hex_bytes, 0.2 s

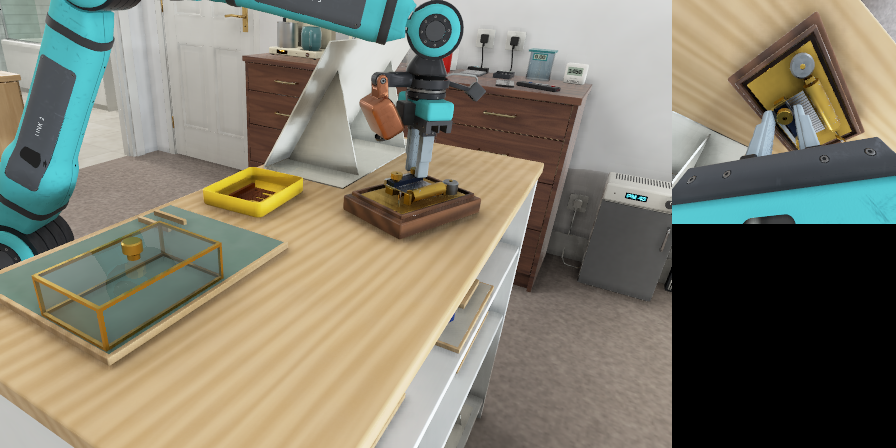R 154 261 807, 0 100 -1, 32 -1 -95, 27. Camera 334, 2 42 91, 100 -5 0

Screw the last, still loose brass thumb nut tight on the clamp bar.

803810805817806349C1D
